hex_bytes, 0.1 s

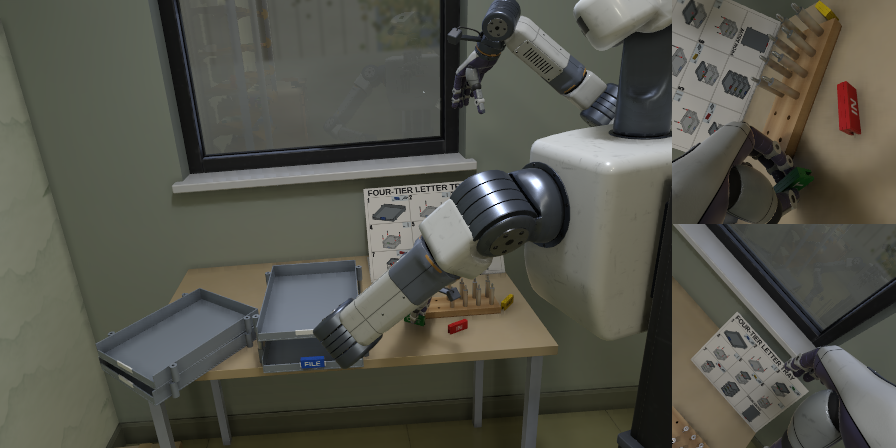R 311 208 1277, 0 100 0, -28 0 96, 96, tips 15 -12 123, 21 106 124, 4 106 125, -13 107 122, -28 104 102. L 155 728 1166, -24 96 14, -50 0 -86, 7, tips 15 -33 124, 23 -55 125, 6 -56 125, -10 -40 62, -21 -40 56. Base. Camera 761, -3 36 93, 100 8 0

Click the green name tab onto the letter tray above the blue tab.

8008008008008008000008008008008008008008008008008008008008008008007A28176F97FD8017F3FFF8008008008008008008008008008018007E9800800800800800800
